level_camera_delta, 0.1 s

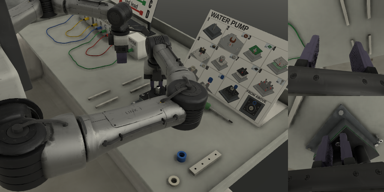R 57 625 820, 2 100 0, 100 -2 -3, 18. L -83 561 937, -1 100 0, 11 0 -99, 61. Base. Camera 687, 1 64 77, 100 -1 0

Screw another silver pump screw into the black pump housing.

R503500505499500501497 L499500499500500500500 B500500500
